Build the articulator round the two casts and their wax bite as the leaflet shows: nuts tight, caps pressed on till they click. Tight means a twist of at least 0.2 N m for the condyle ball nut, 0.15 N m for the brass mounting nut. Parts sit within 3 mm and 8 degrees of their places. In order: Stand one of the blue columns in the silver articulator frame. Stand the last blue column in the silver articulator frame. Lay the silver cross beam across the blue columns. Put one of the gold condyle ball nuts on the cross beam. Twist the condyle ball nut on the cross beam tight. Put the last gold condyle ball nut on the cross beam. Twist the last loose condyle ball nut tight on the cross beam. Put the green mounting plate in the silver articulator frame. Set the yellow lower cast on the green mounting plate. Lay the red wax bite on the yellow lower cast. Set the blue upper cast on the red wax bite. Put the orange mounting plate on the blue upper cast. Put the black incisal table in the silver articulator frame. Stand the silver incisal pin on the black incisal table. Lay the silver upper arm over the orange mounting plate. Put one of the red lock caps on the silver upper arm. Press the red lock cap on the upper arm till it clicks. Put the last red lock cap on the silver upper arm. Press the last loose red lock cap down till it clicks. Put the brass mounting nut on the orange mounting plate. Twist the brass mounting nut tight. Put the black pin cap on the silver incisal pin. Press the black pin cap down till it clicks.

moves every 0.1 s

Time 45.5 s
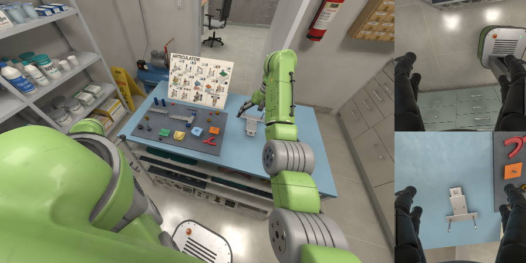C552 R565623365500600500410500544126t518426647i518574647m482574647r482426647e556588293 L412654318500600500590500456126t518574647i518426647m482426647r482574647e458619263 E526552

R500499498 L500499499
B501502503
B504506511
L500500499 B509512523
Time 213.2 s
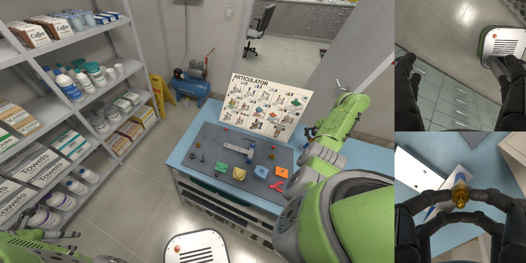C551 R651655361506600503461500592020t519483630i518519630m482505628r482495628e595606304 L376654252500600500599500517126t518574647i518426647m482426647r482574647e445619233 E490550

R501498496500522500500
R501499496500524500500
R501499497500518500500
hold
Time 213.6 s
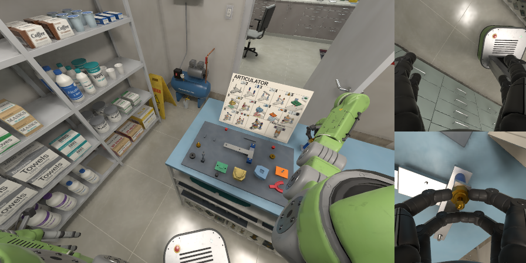C551 R651655359507600500489500599018t519483631i518518630m482505628r482495629e595606304 L376654252500600500599500517126t518574647i518426647m482426647r482574647e446619233 E490550

R501498498
hold
R501498498500501499500
R501498497500507499500
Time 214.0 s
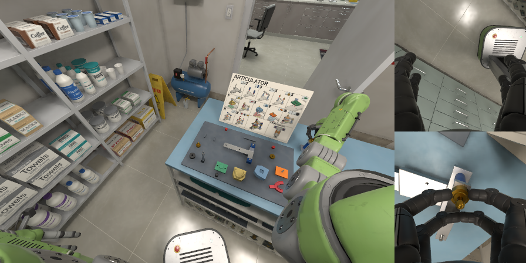C551 R651655359507600500491500600018t519483631i518518630m482505628r482495629e595606304 L376654251500600500599500517126t518574647i518426647m482426647r482574647e445619233 E490550

R501498496501516500500
R500499495501522500500
R500499495500524500500
R499499496499518500500
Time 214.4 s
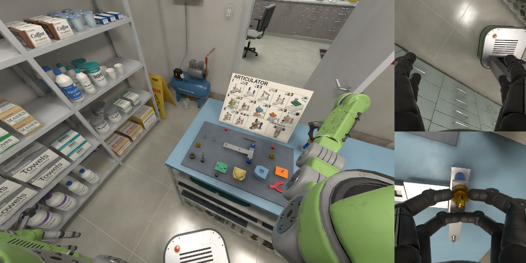C551 R651655358507600499518499598019t519483631i518518630m482505628r482495629e595606303 L376654251500600500599500517126t518574647i518426647m482426647r482574647e445619233 E490550

R500499497500509500500
hold
hold
R500499496499511500500
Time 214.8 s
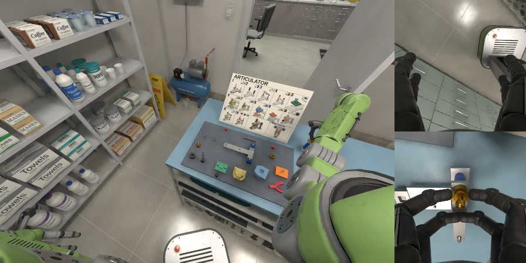C551 R651655358507600499525499597019t519483631i518518631m482505628r482495629e595606303 L376654251500600500599500517126t518574647i518426647m482426647r482574647e445619233 E490550

R499499495499521500500
R499499494500525500500
R499499494500523500500
R500500495500515500500
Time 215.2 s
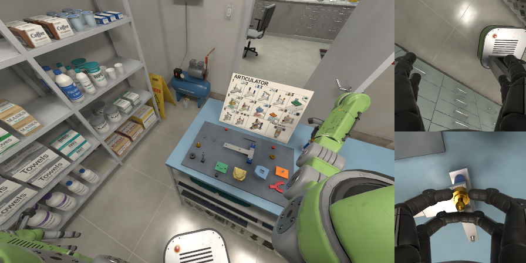C551 R651655356506600497553500585018t519484631i518518631m482505628r482495629e595606303 L376654251500600500599500517126t518574647i518426647m482426647r482574647e446619233 E490550

hold
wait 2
Rt499514491i501477486m500481487r500519487
Rt500505497i500491496m500493496r500507496
Rt500499500i500500501m500499500r500501500
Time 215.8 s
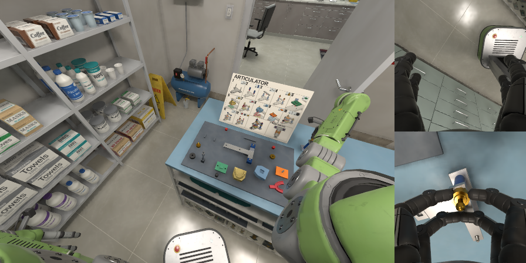C551 R650655357506600497557499582018t519484631i518518631m482505629r482494629e595606303 L376654251500600500599500517126t518574647i518426647m482426647r482574647e446619233 E490550

Rt500499500i500501500m500501500r500499500
Rt500498500i500502500m500502500r500499500
Rt500497499i500502499m500502499r500498499
Rt500494500i500505499m500507500r500493500
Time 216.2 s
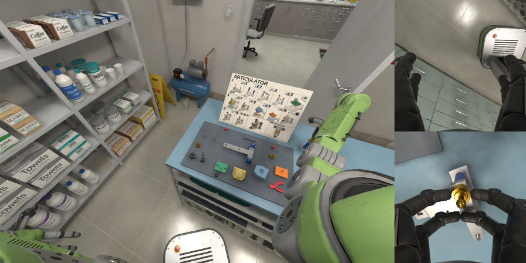C551 R651655356506600496558500582024t519481631i518521631m482508629r482492629e595606303 L376654251500600500598500517126t518574647i518426647m482426647r482574647e445619233 E490550

Rt500490501i500510499m500516501r500485501
Rt500494500r500485501
Rt500499500i500504500m500511501
Rt500502499i500498500
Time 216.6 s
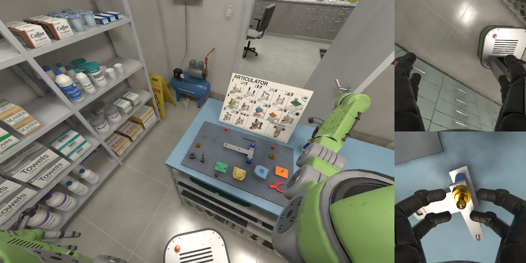C551 R651655356506600496558500582039t519475631i518530631m482522630r482477630e595606303 L376654252500600500599500517126t518574647i518426647m482426647r482574647e445619233 E490550

Ri500495499m500502500
Ri500495499
Ri500497500
hold
hold
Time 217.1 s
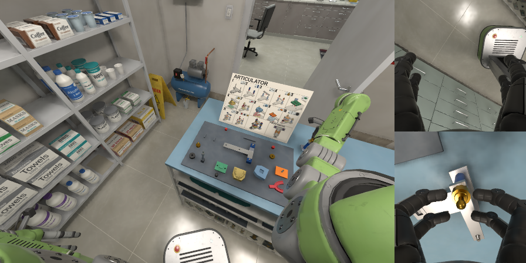C551 R651655356506600496558500582033t519476631i518525630m482524630r482476630e595606303 L376654252500600500599500517126t518574647i518426647m482426647r482574647e445619233 E490550

R499488498
R497477498
R490472499500495500500
R480473500500487500500t499502500i500497500m500497500r500502500
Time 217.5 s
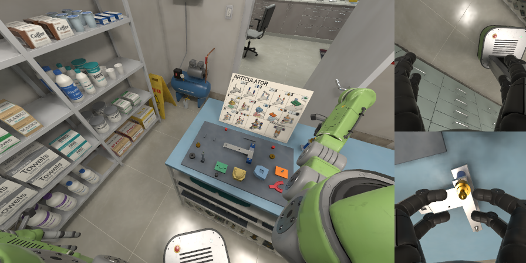C551 R649648356506600497555499583033t519476631i518524631m482524630r482476630e594605304 L376654251500600500599500517126t518574647i518426647m482426647r482574647e445619233 E490550

R465483500500478501500t499502499i500496499m500497499r500503499
R453495501499471501500t500506497i500490496m500490496r500510496
R447502501499467501500t500500499i500499500m500499500r500501500
R446504502499466501500t500504499i500493498m500493498r500507498
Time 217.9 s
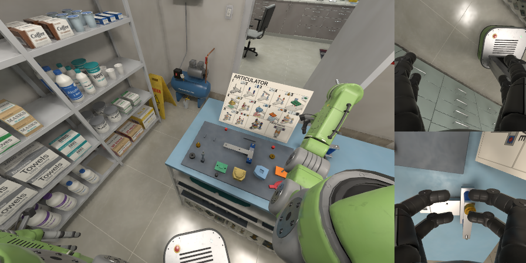C551 R631644357507600500519499598022t518480629i518518628m482517628r482482628e583611301 L376654252500600500599500517126t518574647i518426647m482426647r482574647e445619233 E490550

R447505501499466501500t500499502i500503502m500504502r500497502
R447505501499466502500
R447504501499466502500r500496502
R447504502499466501500m500502501
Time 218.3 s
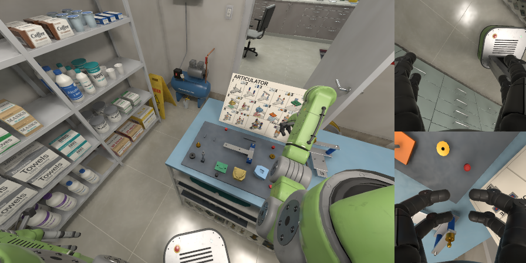C551 R609646358506600502469500595025t518479630i518520630m482520630r482480630e570615296 L376654252500600500599500517126t518574647i518426647m482426647r482574647e445619233 E490550

R447505502499466501500
R447505502498466502500
R448505501498466502500
R448505501499466501500
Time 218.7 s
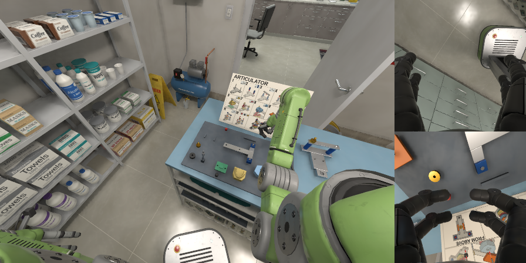C551 R587648359504600503427501568026t518479631i518521630m482521630r482479630e560616291 L376654252500600500599500517126t518574647i518426647m482426647r482574647e446619233 E490550

R448505501499467501500
R448504502499467501500
R448504502499467501500
R448504501499467501500
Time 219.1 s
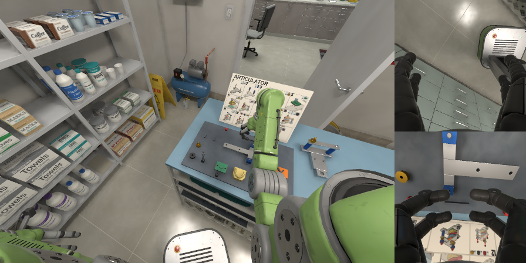C551 R564650360502600503403501525026t518479631i518521630m482521630r482479630e551617288 L376654252500600500599500517126t518574647i518426647m482426647r482574647e446619233 E490550

R448504501499467501500
R449504501499467501500
R450504502499467501500
R449504502500467501500
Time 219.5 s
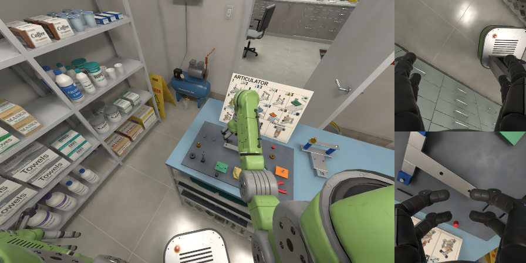C551 R542652361500600501403501475026t518479631i518521630m482521630r482479630e543616288 L376654252500600500599500517126t518574647i518426647m482426647r482574647e446619233 E490550

R449504502500467500500
R449504501500467500500
R449504501499467500500
R449504501499467500500
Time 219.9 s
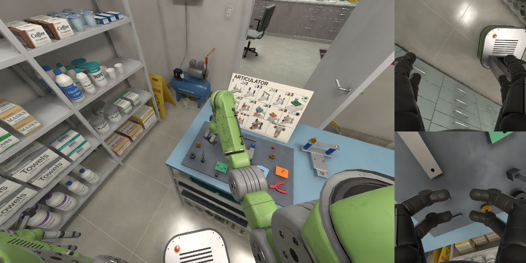C551 R519655362501600500427501431026t518479631i518521630m482521630r482479630e535615290 L376654252500600500599500517126t518574647i518426647m482426647r482574647e446619233 E490550

R450505501500467501500
R453508501500470501500
R466511501500478501500
R481512500501487501500
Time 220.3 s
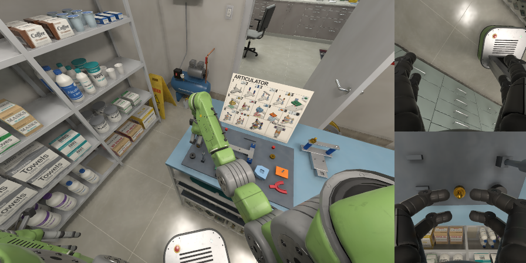C551 R500658363501600499463500407026t518479631i518521630m482521630r482479630e527614294 L376654252500600500599500517126t518574647i518426647m482426647r482574647e446619233 E490550

R493508499501495501500
hold
hold
R501499499500500500500
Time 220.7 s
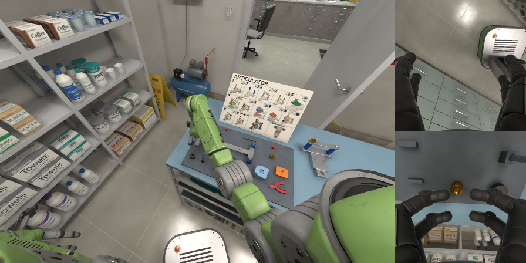C551 R498660363500600500467500406026t518479631i518521630m482521630r482479630e526615294 L376654251500600500599500517126t518574647i518426647m482426647r482574647e446619233 E490550

hold
hold
hold
hold
